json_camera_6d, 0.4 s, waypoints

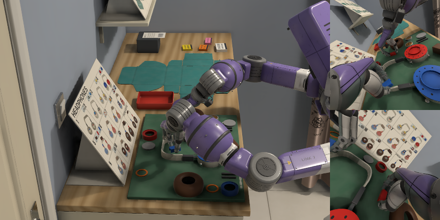R 63 63 1853, 3 83 56, -98 -8 16, 31, tips 15 23 125, 24 69 125, 6 69 125, -10 43 56. L 34 123 1676, 1 85 53, 28 50 -82, 13, tips 15 -34 124, 23 -63 125, 6 -61 125, -10 -43 55. Base. Camera 988, -3 -87 -48
{"right": {"position": [0.063, 0.063, 1.853], "rotation": [-0.176, 0.556, -0.812, -0.984, -0.076, 0.161], "gripper": 0.031, "thumb": [0.015, 0.023, 0.125], "index": [0.024, 0.069, 0.125], "middle": [0.006, 0.069, 0.125], "ring": [-0.010, 0.043, 0.056]}, "left": {"position": [0.034, 0.123, 1.676], "rotation": [0.960, -0.154, 0.235, 0.280, 0.503, -0.818], "gripper": 0.013, "thumb": [0.015, -0.034, 0.124], "index": [0.023, -0.063, 0.125], "middle": [0.006, -0.061, 0.125], "ring": [-0.010, -0.043, 0.055]}, "base": [0.000, 0.000, 0.000]}

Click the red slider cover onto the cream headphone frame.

{"right": {"position": [0.060, 0.064, 1.852], "rotation": [-0.143, 0.554, -0.820, -0.989, -0.060, 0.132], "gripper": 0.017, "thumb": [0.016, 0.038, 0.121], "index": [0.023, 0.061, 0.124], "middle": [0.006, 0.061, 0.122], "ring": [-0.010, 0.042, 0.056]}, "left": {"position": [0.049, 0.123, 1.675], "rotation": [0.991, -0.088, 0.104, 0.135, 0.519, -0.844], "gripper": 0.000, "thumb": [0.016, -0.046, 0.120], "index": [0.023, -0.057, 0.124], "middle": [0.006, -0.055, 0.122], "ring": [-0.010, -0.043, 0.056]}, "base": [0.000, 0.000, 0.000]}
